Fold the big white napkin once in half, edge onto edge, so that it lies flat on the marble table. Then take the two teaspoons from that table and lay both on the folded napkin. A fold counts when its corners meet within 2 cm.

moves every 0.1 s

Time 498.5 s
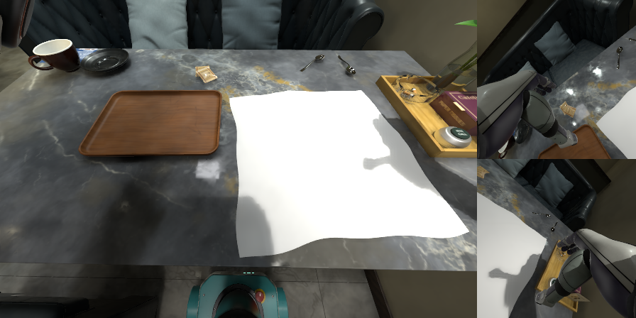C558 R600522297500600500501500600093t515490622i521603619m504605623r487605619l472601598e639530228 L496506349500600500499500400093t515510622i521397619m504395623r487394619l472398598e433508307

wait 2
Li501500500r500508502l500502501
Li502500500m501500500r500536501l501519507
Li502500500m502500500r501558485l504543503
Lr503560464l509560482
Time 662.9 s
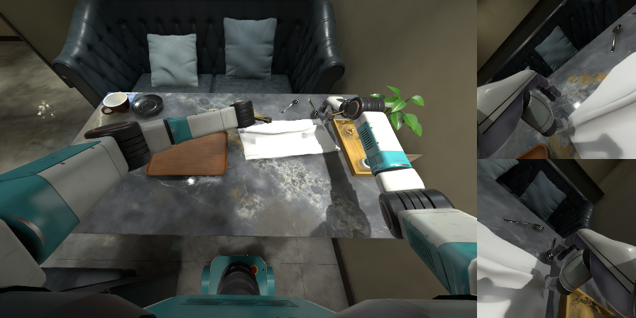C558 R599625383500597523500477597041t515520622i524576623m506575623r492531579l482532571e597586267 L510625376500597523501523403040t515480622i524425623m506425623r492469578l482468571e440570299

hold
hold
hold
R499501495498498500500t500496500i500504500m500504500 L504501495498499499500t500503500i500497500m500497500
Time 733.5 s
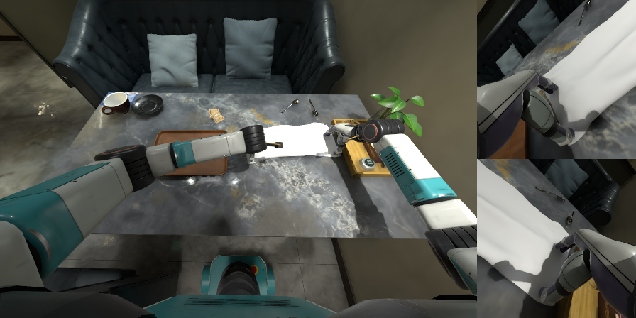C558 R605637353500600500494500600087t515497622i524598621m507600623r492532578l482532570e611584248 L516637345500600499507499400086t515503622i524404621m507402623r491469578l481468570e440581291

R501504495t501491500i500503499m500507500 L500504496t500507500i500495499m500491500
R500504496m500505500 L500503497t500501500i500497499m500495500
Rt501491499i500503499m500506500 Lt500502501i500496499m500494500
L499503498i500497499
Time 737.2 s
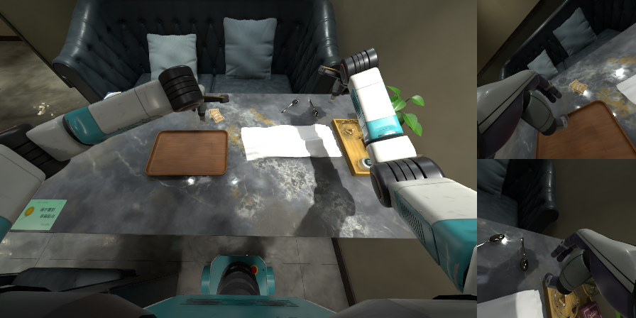C558 R601603387508599511558487581037t515521622i524573623m507573623r492531578l482532570e591578282 L473595354498599514515514402037t515479622i524427623m506427623r491469578l482468570e404561286

hold
R501500499501500500500
hold
L500499500
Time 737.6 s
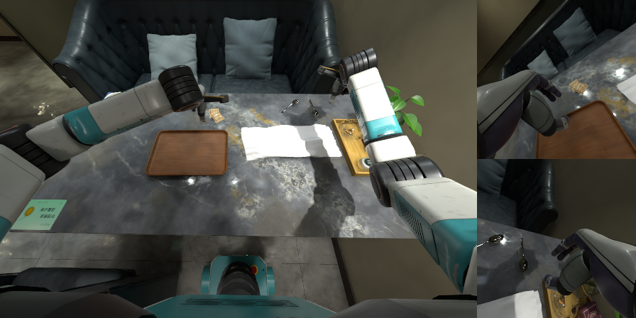C558 R601603387508599511558486580040t515520622i524575623m506575623r492531578l482532570e591578282 L473595354498599514515514402040t515480622i524425623m506425623r491469579l482467571e404561286

Lr500500499
Ri499502500m500499500
Rt500493502i498509500m499491497
Rt500483502i496519498m499480490
Rt500475500i495524496m500469475
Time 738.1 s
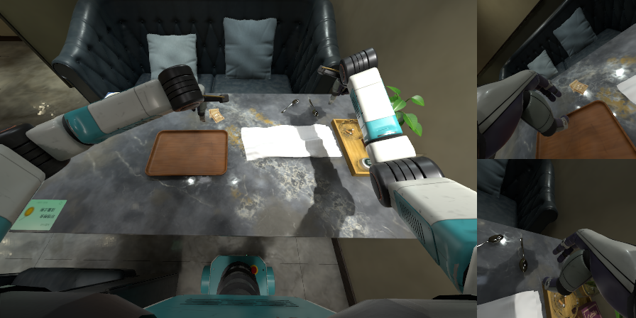C558 R601603387508599511558486580047t515513623i522584623m505565619r492531578l482532570e591578281 L473595354498599514516514402040t515480622i524425623m506425623r491469578l482467571e404561286

Rt500478499i494519496m501472470
Rt500486498m501483477
R500500500 L500500500
R501500500m500498495 L501500500
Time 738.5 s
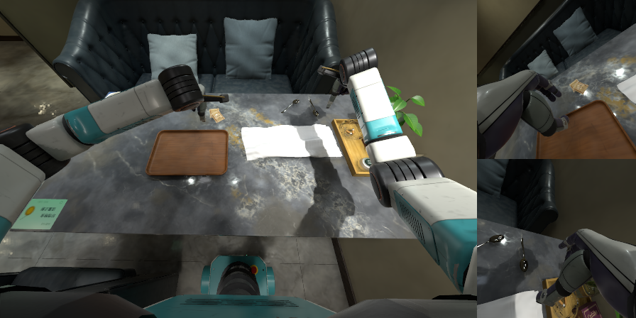C558 R601603387508599511558486580064t515491622i516603619m506537589r492531578l482532570e591578281 L473595354498599514515514402040t515480622i524425623m506425623r491469578l482467571e404561286

hold
hold
R500499500 L500499500
Re502504502 Le498501503
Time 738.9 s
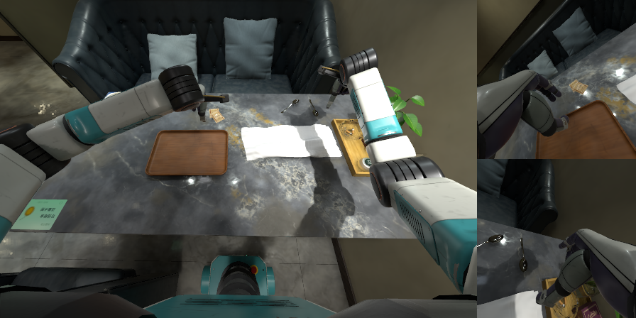C558 R601603387508599511558486580065t515490622i516603619m506537587r492531578l482532570e592578282 L473595354498599514515514402040t515480622i524425623m506425623r491469578l482467571e404561287

R499499500e502508503 L499499499e497504504
R499499500e502510504 Le498508504
Re503511505 L499497500e499509505
Re503513505 Le499511506
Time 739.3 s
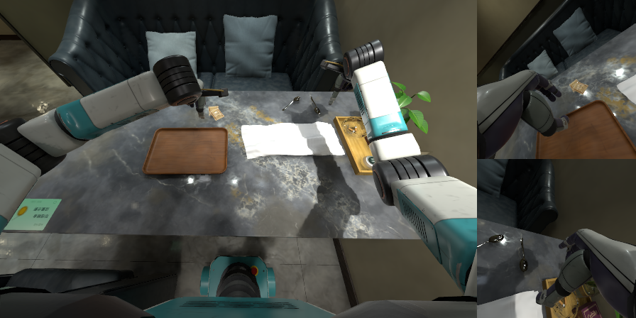C558 R601597386508599511558486580065t515490622i516603619m506537587r492531578l482532570e593577282 L473589353498599514515514402040t515480622i524425623m506425623r491469578l482467571e403559288

Re503514506 Le500512507
Re503514506 L500499500e500512508
Re503514507 Le500513508
Re503514507 Le501513508
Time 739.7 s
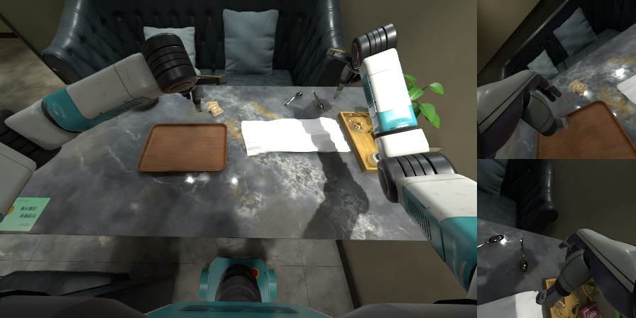C558 R601588385508599511558486580065t515490622i516603619m506537587r492531578l482532570e594575283 L473580351498599514515514402040t515480622i524425623m506425623r491469578l482467571e403555289

Re503514507 Le501513508
Re503514508 Le501512508
Re502514508 Le501512509
Re502513508 Le501512508
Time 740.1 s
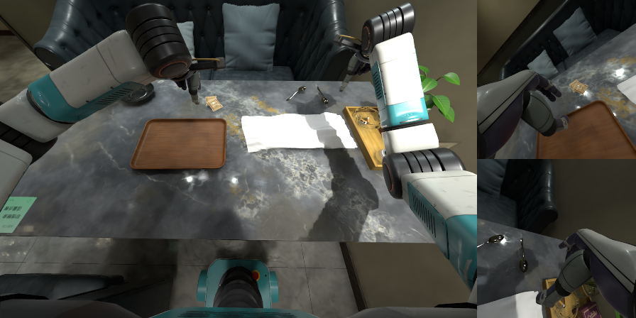C558 R601579382508599511558486580065t515490622i516603619m506537587r492531578l482532570e595572283 L473571349498599514515514402040t515480622i524425623m506425623r491469578l482467571e403552290

R500499499e502511507 L500499499e501510507
Re502508506 L500501500e501508506
R499501501e500506505 Le501506504
Re500504504 L500500500
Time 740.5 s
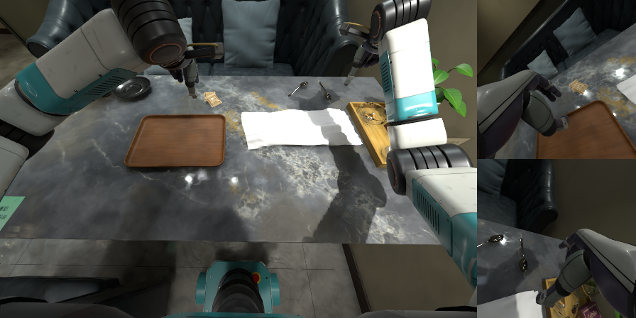C558 R601574381508599511558486581065t515490622i516603619m506537587r492531578l482532570e596570284 L473566347498599514516514402040t515480622i524425623m506425623r491469578l482467571e404550291

hold
hold
hold
hold
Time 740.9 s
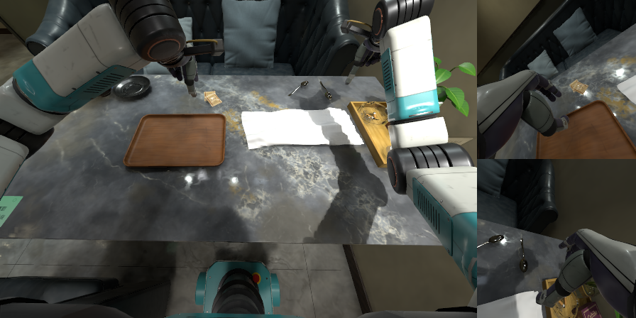C558 R601573381508599511558486581065t515490622i516603619m506537587r492531578l482532570e596570285 L473565347498599514516514402040t515480622i524425623m506425623r491469578l482467571e404550292

R500501500500501500500t500501500
R500503505502505501500t500504500i499497501
R500506511504509502500t500508500i499494502
R499510518506512503500t500510500i499491502
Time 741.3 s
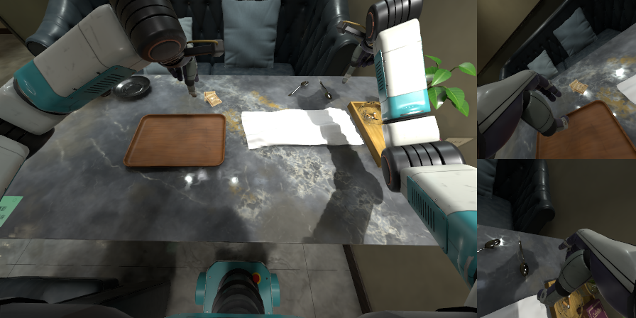C558 R601575384507599514565485574057t515496622i515599620m506537587r492531578l482532570e594570286 L473565347497599514515514402040t515480622i524425623m506425623r491469578l482467571e404550292

R499512522507515504500t500510499i500490502
R498514526508516504500t500510495i500491497
R498516529509516503500t500511488i500491492
R498519529508516503500t501510487i501491487
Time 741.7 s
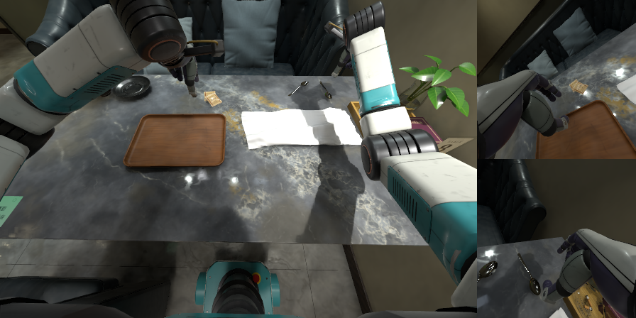C558 R600582397506597524582482554036t515511614i515586616m506537587r492531578l482532570e584569292 L473565347497599514515514402040t515480622i524425623m506425623r491469578l482467571e404550292

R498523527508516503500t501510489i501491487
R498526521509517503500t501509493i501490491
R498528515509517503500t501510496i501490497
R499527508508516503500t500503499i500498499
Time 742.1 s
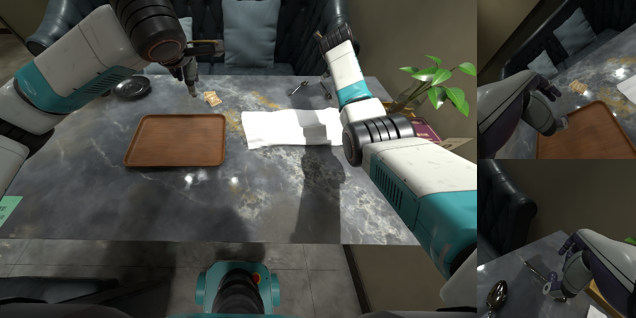C558 R599593405508594534594481530018t517522605i517574606m506537587r492531578l482532570e574565299 L473565347497599514515514402040t515480622i524425623m506425623r491469578l482467571e404550291

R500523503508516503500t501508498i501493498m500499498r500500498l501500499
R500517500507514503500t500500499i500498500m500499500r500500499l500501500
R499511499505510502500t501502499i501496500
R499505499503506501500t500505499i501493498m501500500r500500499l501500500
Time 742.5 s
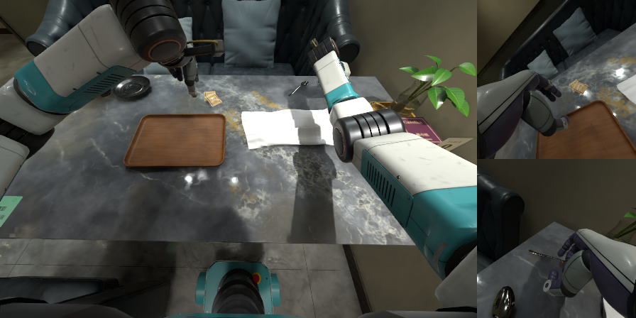C558 R599600406511591540598483511013t517525604i517570605m506536587r492531578l482533570e569564301 L473565347497599514515514402040t515480622i524425623m506425623r491469578l482467571e404550292

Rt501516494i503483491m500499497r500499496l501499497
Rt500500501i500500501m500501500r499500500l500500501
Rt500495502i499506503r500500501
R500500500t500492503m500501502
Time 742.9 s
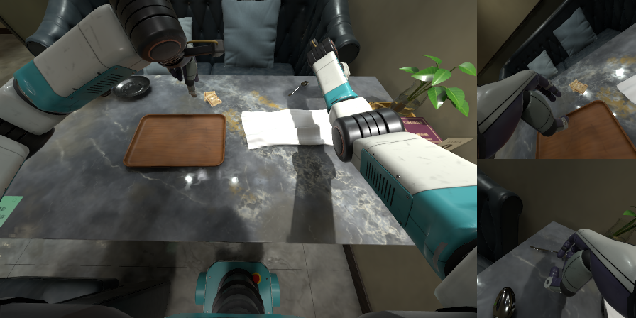C558 R599600406511591541598483510009t517528604i518567605m506536586r491531578l481532570e568563301 L473565347498599514515514402040t515480622i524425623m506425623r491469578l482467571e404550291

hold
R501499500500499500500
R506499502500497500500
R512500504501495500500
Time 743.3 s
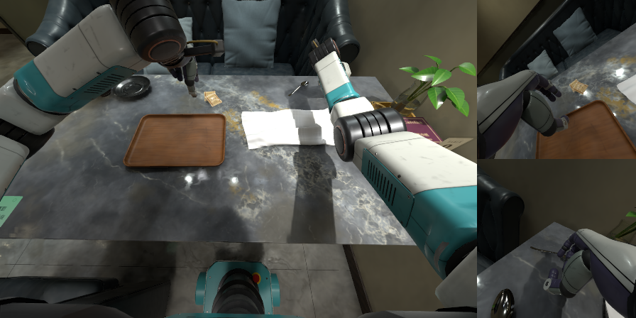C558 R601600407510591541598483513011t518526604i518569605m506536587r492531578l481532570e569563301 L473565347498599514515514402040t515480622i524425623m506425623r491469578l482467571e404550291

R519499506501492500500
R524499507501490500500
R525498508501489500500
R522499507501490500500
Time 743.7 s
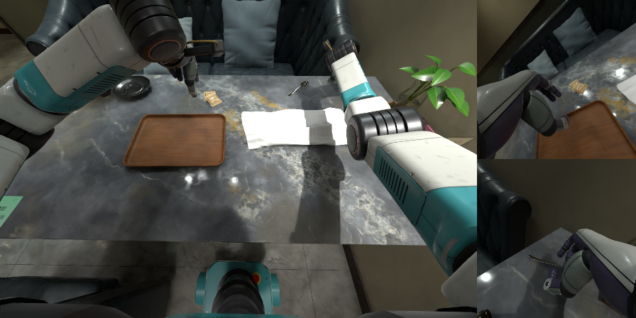C558 R611600410504590543595483527011t518526604i518569605m506536587r492531578l481532570e575561300 L473565347498599514515514402040t515480622i524425623m506425623r491469578l482467571e404550291

R517498505501491500500
R512499504501493500500
R507499502
R502499500
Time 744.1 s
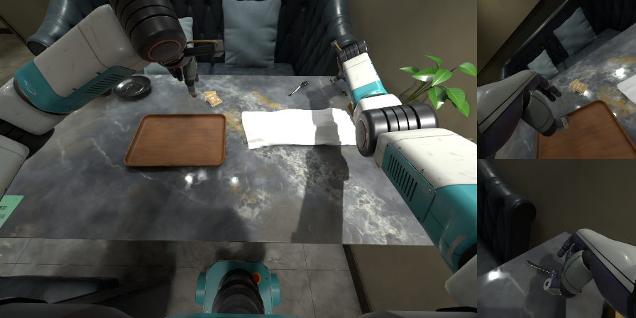C558 R615600412500590544592483534011t518526604i518569605m506536587r492531578l481532570e578559300 L473565347498599514515514402040t515480622i524425623m506425623r491469578l482467571e404550292

R501500499500500500500
L500499500
hold
hold
hold
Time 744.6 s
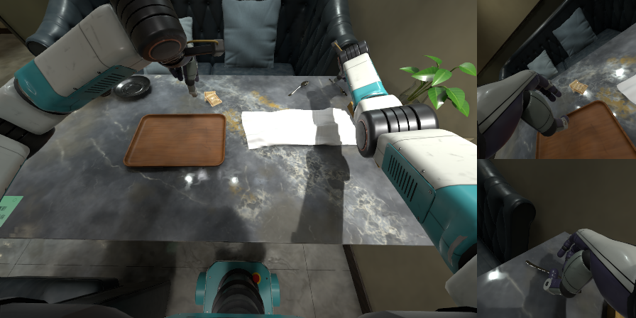C558 R615600412500590544592483534011t518526604i518569605m506536587r492531578l481532570e578559300 L473565347498599514515514402040t515480622i524425623m506425623r491469578l482467571e404550292

R498499500
R497499500
hold
hold
hold
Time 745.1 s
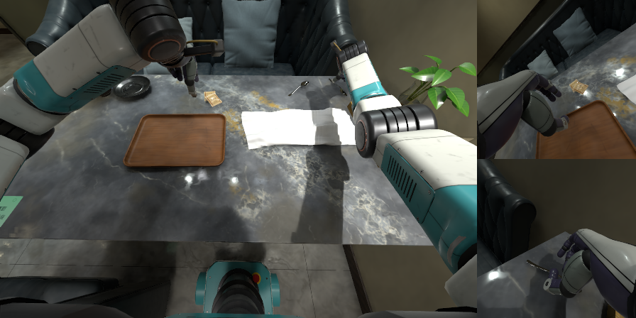C558 R615600412500590544592483534011t518526604i518569605m506536587r492531578l481532570e578560300 L473565347498599514515514402040t515480622i524425623m506425623r491469578l482467571e404550291

R500504500
R500510500
R500515499
R501517499
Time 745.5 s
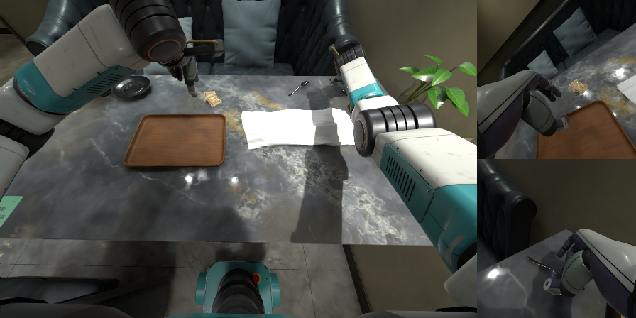C558 R615604412500590544592483534011t518526604i518569605m506536587r492531578l481532570e577559300 L473565347498599514515514402040t515480622i524425623m506425623r491469578l482467571e404550291

R501516500
R500512500
R499508500
R500506499
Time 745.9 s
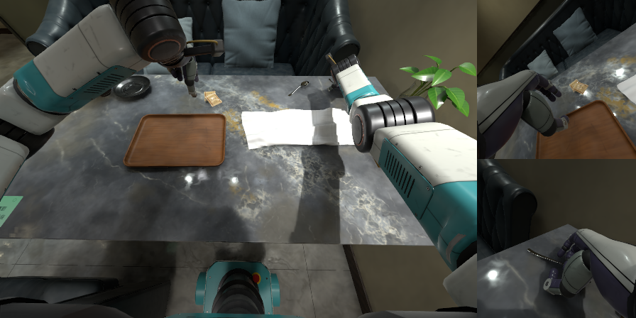C558 R615610412500590544592483534011t518526604i518569605m506536587r492531578l481532570e576557302 L473565347497599514515514402040t515480622i524425623m506425623r491469578l482467571e404550291

hold
hold
hold
hold
Rt500502500i500499500
